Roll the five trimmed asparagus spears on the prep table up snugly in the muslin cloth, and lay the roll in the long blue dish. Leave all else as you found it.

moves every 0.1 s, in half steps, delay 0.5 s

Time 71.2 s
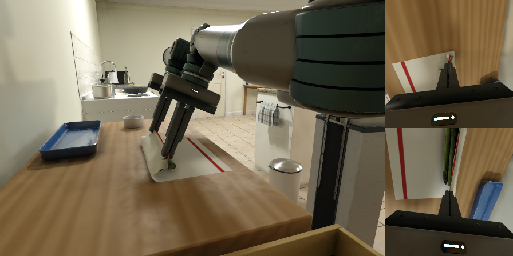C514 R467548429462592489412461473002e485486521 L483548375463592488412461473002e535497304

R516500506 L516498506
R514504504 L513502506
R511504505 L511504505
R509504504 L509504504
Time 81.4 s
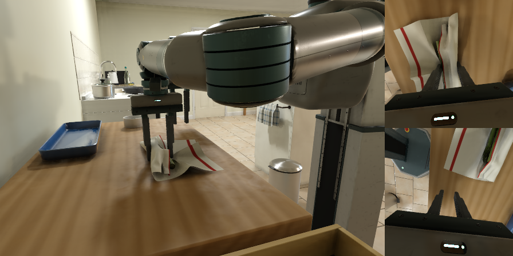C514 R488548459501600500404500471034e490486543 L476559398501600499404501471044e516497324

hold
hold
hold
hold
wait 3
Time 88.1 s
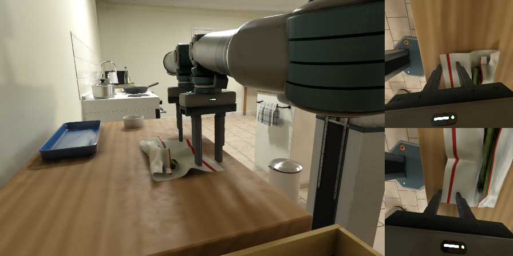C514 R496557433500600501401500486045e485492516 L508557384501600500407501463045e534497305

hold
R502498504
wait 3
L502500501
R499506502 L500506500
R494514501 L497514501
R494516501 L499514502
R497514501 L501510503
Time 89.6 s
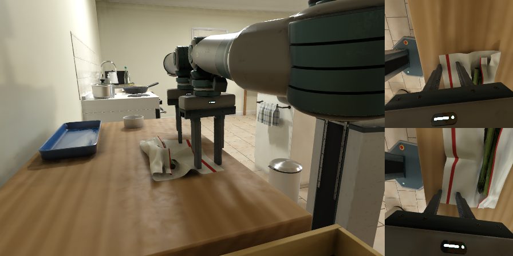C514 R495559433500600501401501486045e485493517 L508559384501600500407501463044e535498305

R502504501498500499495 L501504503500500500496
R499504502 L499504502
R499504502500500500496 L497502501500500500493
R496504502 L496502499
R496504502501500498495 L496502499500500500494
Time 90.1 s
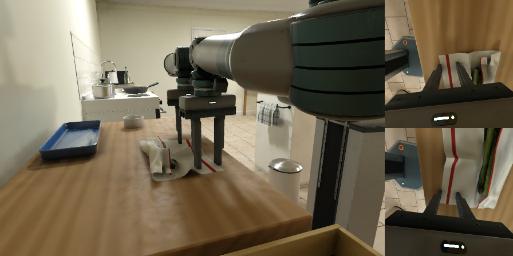C514 R495559433500600500401500486045e485493517 L508559384500600500407500463044e535498305

R494504501 L496502499
R494504501500500500496 L496504499500500500496
R494504501 L494504498
R494504501500500500496 L494502498500498500495
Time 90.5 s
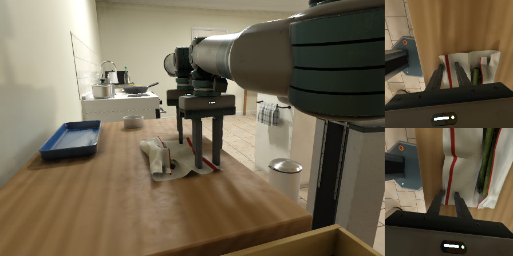C514 R495559433500600500401500486036e485493517 L507559384500600500407500463037e535498305

R494504501 L494502498
R494504501500500500496 L496504499498500499496
R494504501 L496504499
R494504501500500500495 L496504499500500500496
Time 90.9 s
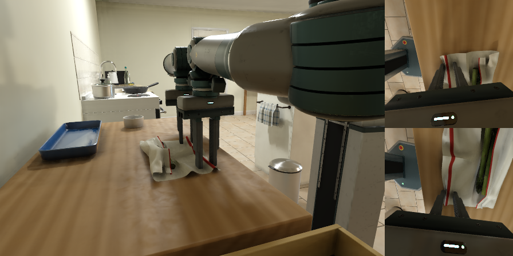C514 R494559433500600500401500486027e485493517 L507559384500600500407500463027e535498305

R493504500 L494504498
R494504501500500500497 L494502498500500500496
R494504501 L494504498
R494504501500500500497 L496504499500500500497
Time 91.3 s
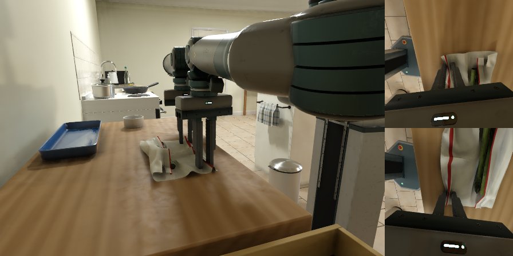C514 R493559433500600500401500486018e485493517 L505559383500600500407500462018e535498304

R492504502 L496504499
R494504501500500500497 L496504499500500500497
R494504501 L496502499
hold
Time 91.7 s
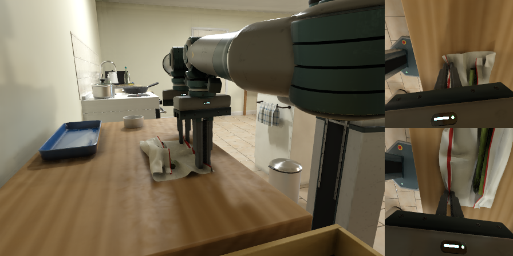C514 R492559433500600500401500486010e485493517 L504559383500600500407500463009e535498304

L498504499500500500504
hold
R501506503500500500504
hold
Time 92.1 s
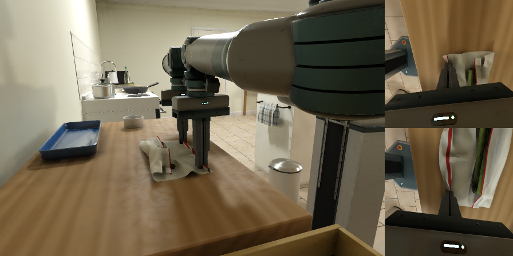C514 R491559432500600500401500486002e485493517 L504559383500600500407500463002e535498304

hold
hold
hold
hold
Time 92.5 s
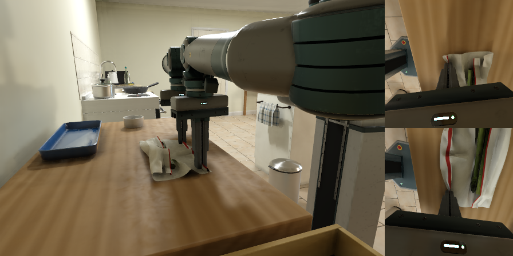C514 R490559432500600500401500486002e485493517 L503559382500600500407500463002e535498304

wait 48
R501500503 L502498501
R499492504502498501500 L501492498498502499500
R497482505502494501500 L501482498498504499500
R496472507502492501500 L503470499500506500500
R493462507500488500500 L501462498500508500500
R488460507500486500500 L496460495500508500500
R482460502500486500500 L490460493500508500500
R477462499500488500500 L486460493500506500500
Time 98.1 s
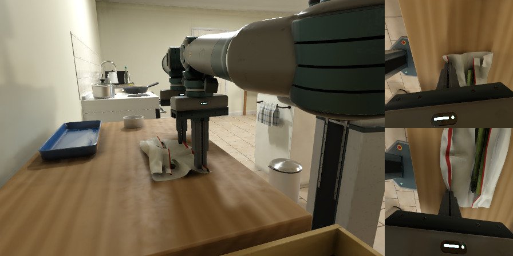C514 R490559433500600500401500485002e485493517 L503559382500600500407500463002e535498304

R473462497500490500500 L479460491
R471462497500492500500 L475460491500504500500
R469466496500494500500 L471464490
R467470495501496498500 L468468491499502497500
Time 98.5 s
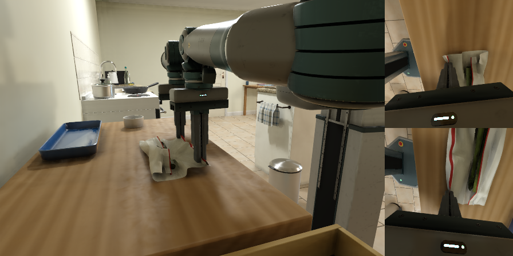C514 R488554433500600500402500479002e484489518 L503554381501600500406500467002e535495304

R464472493501498496500 L467472492501502496500
R461476493 L467476492502502494500
R461478493502500494500 L465480491502500494500
R460482492502500494500 L463482490502500494500
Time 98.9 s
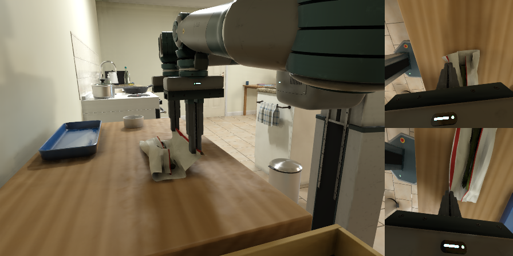C514 R484547433500600501404500473002e484485517 L499547379501600500405501470002e535491304

R461484491503500492500 L462486492502500494500
R459488489503500492500 L461488491500500493500
R459488489503500492500 L461490491500500493500
R462488489502500494500 L462488489500500493500e483490515
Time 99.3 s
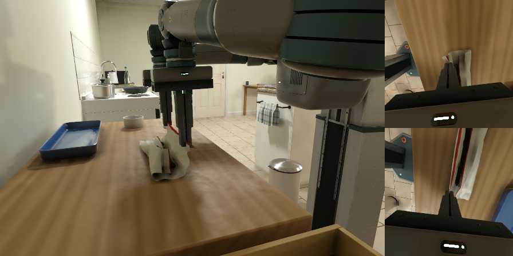C514 R478543431503600501404503471002e484482515 L493542378503600501404503471002e533489305

R464486493502500494500 L465486488502500494500e483476515
R468484493501500496500 L468486491502500494500e488468511
R474486495501500496500 L476486493e489472509
R482488495 L482488498501500498500
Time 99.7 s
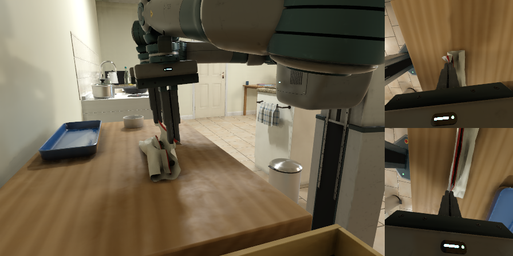C514 R470540429507600503404508472002e483481510 L487540376508600502405508471002e531488307

R492494497501500498500 L491494499
hold
hold
hold
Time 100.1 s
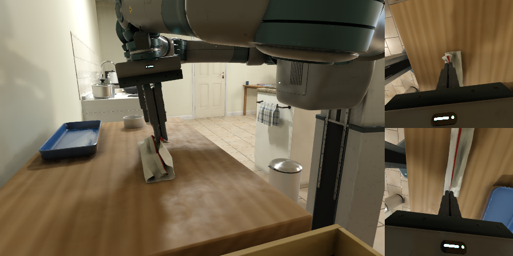C514 R464538427512599504405512472002e483479505 L480538373512599503405513471002e528484309

hold
hold
hold
hold
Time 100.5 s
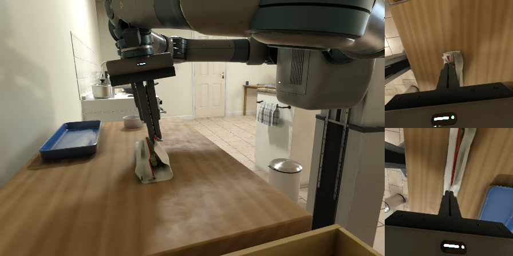C514 R461537426513599504405514472002e483478502 L478537373513599504405514471002e527482310

hold
hold
hold
hold
L502498501499500497500
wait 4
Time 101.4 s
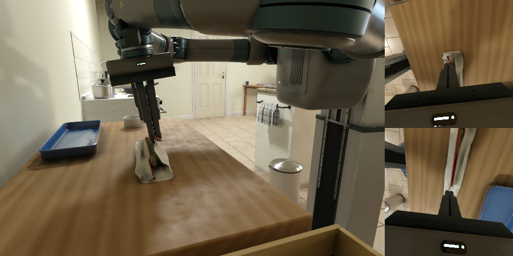C514 R461537426513599504405514472002e483478502 L478537373513599504405514471002e527482309

hold
hold
R511500505499500502500 L511498505499500504500
R519504508499500504500 L521500509498500506500
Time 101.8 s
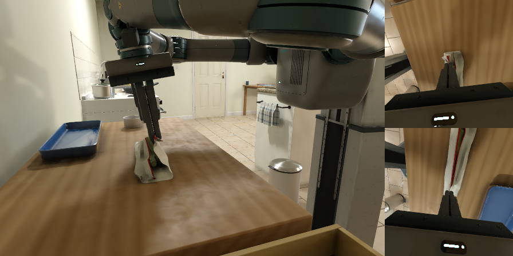C514 R461537426513599504405514472002e483478502 L478537373514599504405515471002e527482310

R531506511497500508500 L533504512497500508500
R540508512497500508500 L540506515497500508500
R544510513497500508500 L545510516497500508500
R546510514497500508500 L545510516497500508500
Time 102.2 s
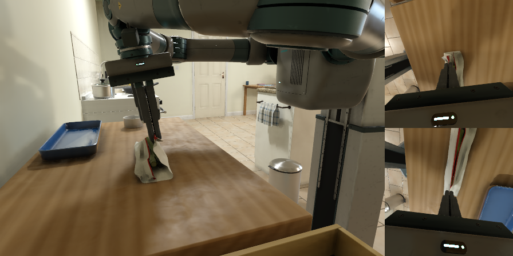C514 R461537426513599504405514472002e483478502 L478537373514599504405515471002e527482310

R548510515497500508500 L547510517498500506500
R548512515498500506500 L547510517498500506500
R547514517498500506500 L547512517498500506500
R545518516 L545516516498500506500
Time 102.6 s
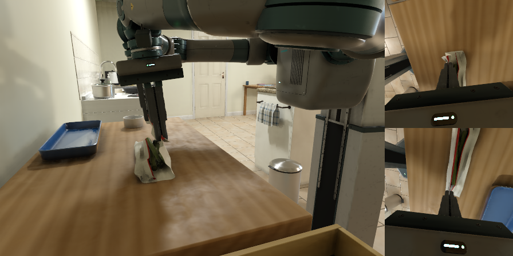C514 R465538427509600503405510472002e483479506 L482538374510599502405510471002e529483308

R543524514498500503500 L543522514499500504500
R542528513498500503500 L542526513499500504500
R539532514498500503500 L540528512
R536532514499500504500 L538530511501500503500
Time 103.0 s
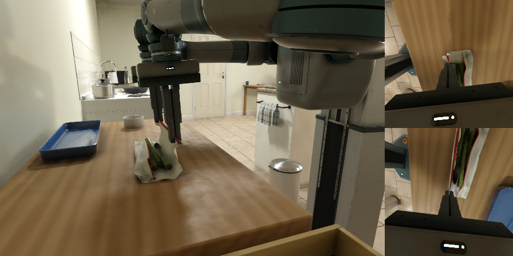C514 R473540430504600502404505472002e484480512 L489540377505600501404505471002e531484306

R534534513 L535532512499500502500
R534536511 L534534511
R534536511 L534536511
R532536509 L532536509
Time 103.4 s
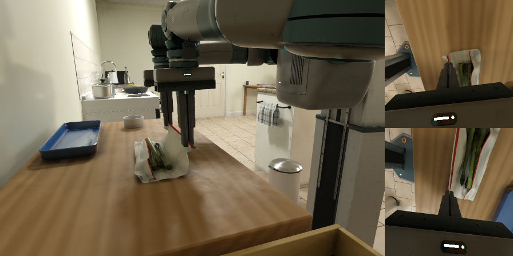C514 R480544432502600501404502472002e484483516 L496544379502600500404502471002e533486304

R529532510 L531532508
R528528509 L528528509
R522522507 L522520507
R517516507 L516516506e501502498
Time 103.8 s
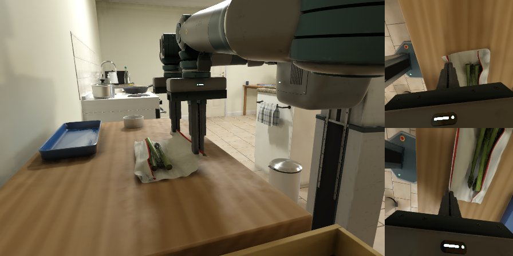C514 R486550434500600501404500472002e484487518 L502549380501600500404500471002e535489303

R509510504 L509510504
R505504503
R503500502
hold
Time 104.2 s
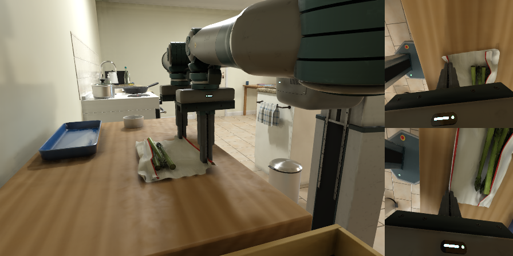C514 R490556435500600501404500472002e485491519 L507555382501600500404501471002e536493303

hold
L503498502499500502514
L505498503499500502524
L509496504
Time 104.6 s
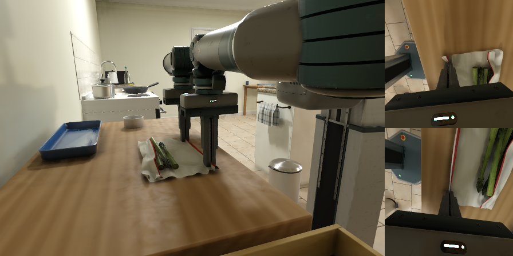C514 R492558436500600501404500472002e485492520 L509558382501600500404501471002e536493303

L511490505500500500508
L509478504
L502464504500500500509
L492454504
L484450506500500500512
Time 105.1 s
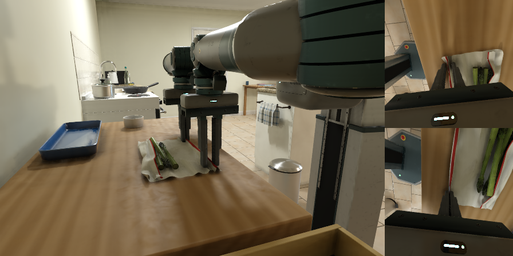C514 R492558436500600501404500472002e485492520 L509558382500600499404500471026e536493303

L470456509
L456464512500500500511
L443476520
L435484526500500500511
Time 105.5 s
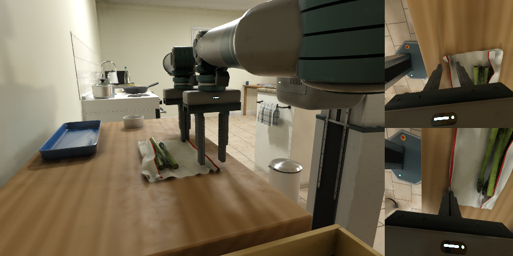C514 R492558436500600501404500472002e485492520 L510555383500600499404500471043e536491303

L427488533
L423490535500500500510
L423492540
L426494539499500502511
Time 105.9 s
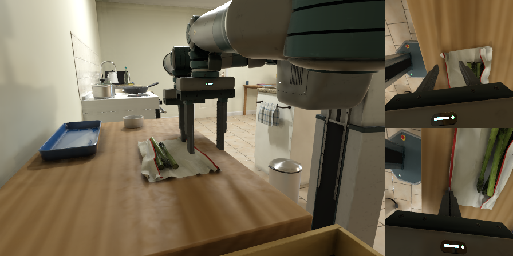C514 R492558436500600501404500472002e485492519 L505548384500600500404500471066e533487304

L430498540
L435502540
L443516542
L452530540
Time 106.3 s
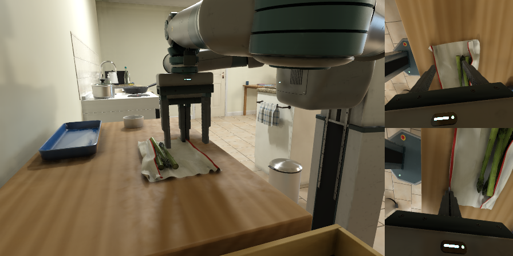C514 R492558436500600501404500472002e485492519 L493546388501600500404501471087e526487311

L469544528
L484550516501500503505
L496548507
L501540503
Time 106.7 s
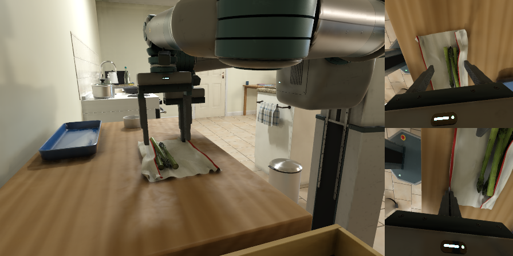C514 R492558436500600501404500472002e485492519 L481546394501600499404501471098e518487320

L502524501500500500497
hold
hold
hold
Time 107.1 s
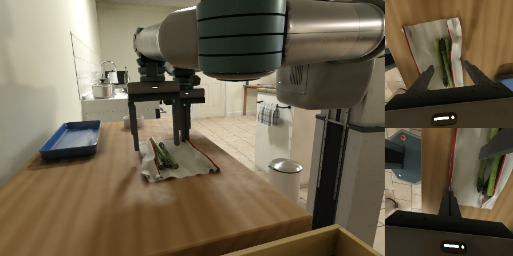C514 R492558436500600501404500472002e485492519 L474552399501600499404501471098e514490326

hold
hold
hold
L502500501500500500496
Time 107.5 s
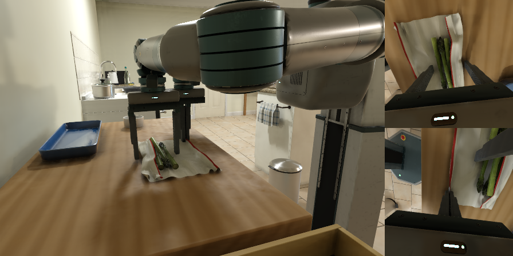C514 R492558436500600501404500472002e485492520 L474557400501600499404501471100e514493326

L502502501
L499502502500500500497e498498503
L494500501e497498505
L493498503499500502497e496498507
L494498501e497500505
L496498499500500500497e497500505
L494498498e498500503
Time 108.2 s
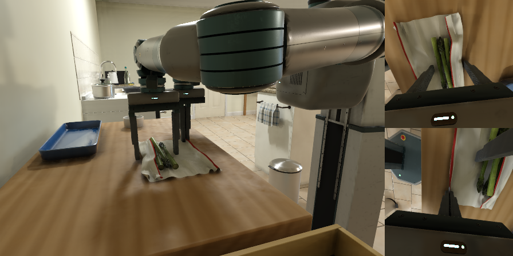C514 R492558436500600501404500472002e485492520 L474558400501600500404501471096e514494326

L494498498500500500497e499502502
L496498499e498500503
L496498499500500500497
L496498499
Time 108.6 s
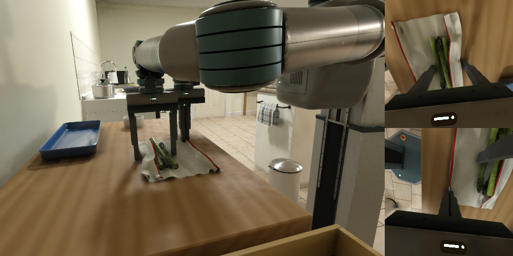C514 R492558436500600501404500472002e485492519 L473558400500600499404500471091e514493326

L496498499500500500497
L494498501
L493498500499500502497
L493498500
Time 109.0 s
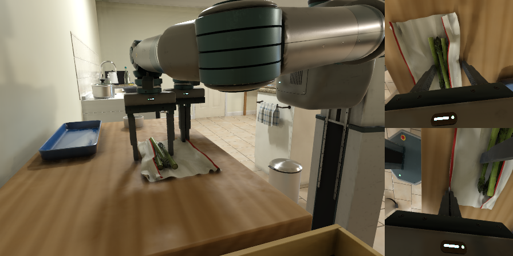C514 R492558436500600501404500472002e485492519 L471558399501600499404501471085e514493326

L496498499500500500497
L496498499
L497498501502500501497
hold
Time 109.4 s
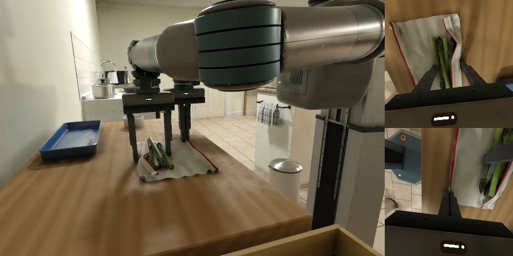C514 R492558436500600501404500472002e485492519 L470558399501600500404501471079e514493327

L500498500499500502497
hold
L502498501500500500497
hold
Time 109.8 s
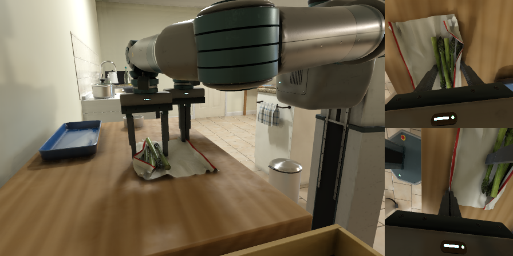C514 R492558436500600501404500472002e485492519 L469558399501600499404501470073e513493327

L502498501500500500497
hold
L502498501500500500497
hold
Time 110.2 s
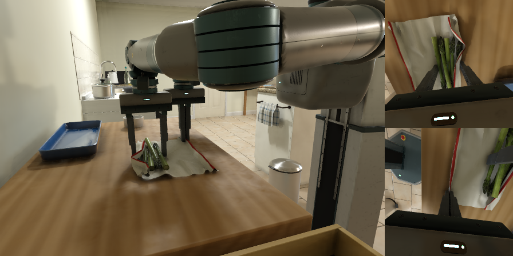C514 R492558436500600501404500472002e485492520 L469558399500600500404500471070e513493327

L502498501500500500497
hold
hold
hold
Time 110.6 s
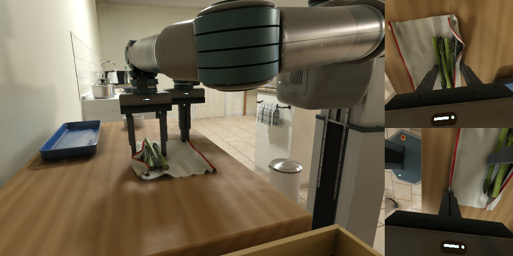C514 R492558436500600501404500472002e485492520 L469558399501600500404500471069e513493327

hold
L502498501500500500497
hold
hold
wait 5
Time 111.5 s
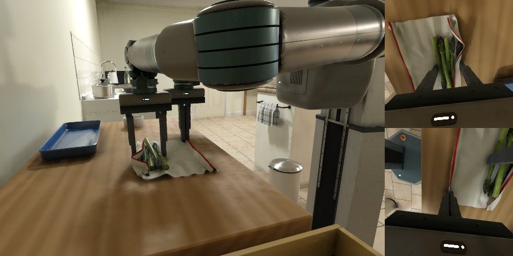C514 R492558436500600501404500472002e485492520 L468558399501600500404501471068e513493327

hold
hold
hold
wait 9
L503498502499500502497
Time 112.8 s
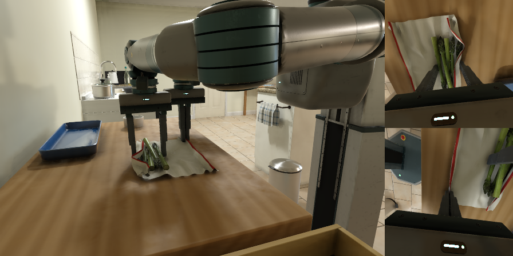C514 R492558436500600501404500472002e485492520 L468558399501600500404501471068e513493327

hold
hold
hold
hold
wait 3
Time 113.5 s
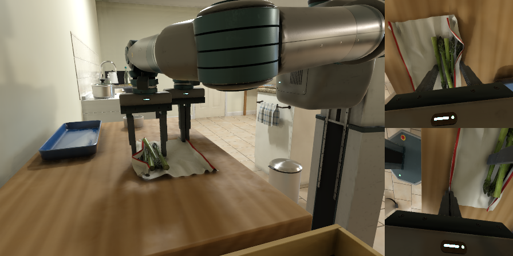C514 R492558436500600501404500472002e485492519 L469558399500600499404500471068e513493327

hold
hold
hold
hold
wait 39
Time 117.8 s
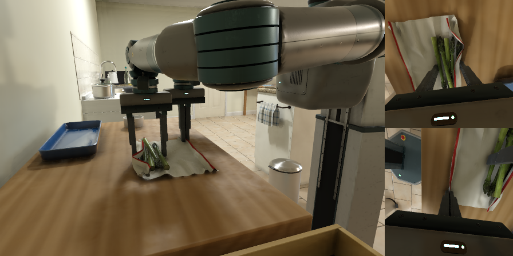C514 R492558436500600501404500472002e485492519 L469558399500600499404500471068e513493327

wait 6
R502502501
R502508501
R502508501
R502508501
R502506501
R503504502500500500514
R505504503500500500506
R508502503500500500508
R509502504
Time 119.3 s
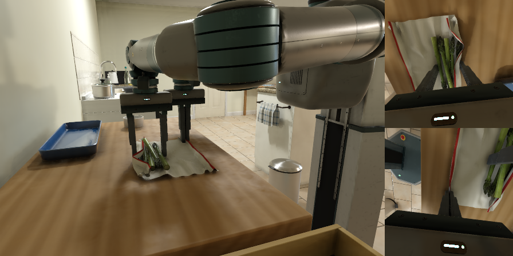C514 R492559436500600500404500472002e485493520 L469558399500600499404500471068e513493327

R511502505500500500506
R512502503
R512502503501500498506
R512502503
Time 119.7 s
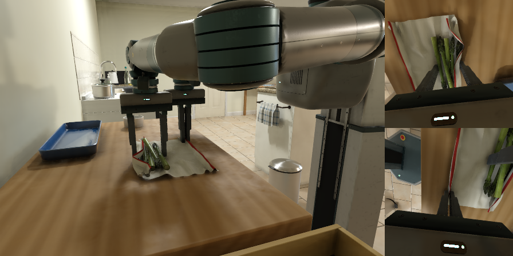C514 R492559436499600500404499472006e485493520 L469558399500600499404500471068e513493327

R514502504500500500506
R514502504500500500500
R511502505500500500506
R511502505
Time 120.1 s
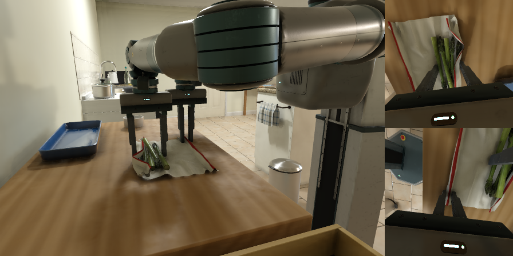C514 R494559436499600500404499472024e485493520 L469558399500600499404500471068e513493327

R511502505500500500506 L502498501500500500497
R514504504
R512502503500500500507
R514502504
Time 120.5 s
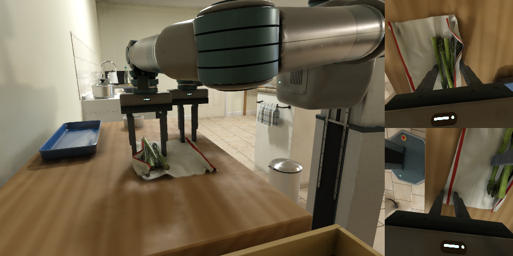C514 R495559436499600500404499472036e485493520 L469558399500600499404500471068e513493327

R512502503
R509502504
hold
hold
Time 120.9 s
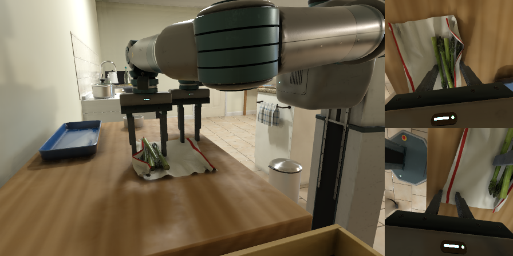C514 R497559437499600500404499472048e485493521 L469558399500600499404500471068e513493327

hold
hold
hold
hold
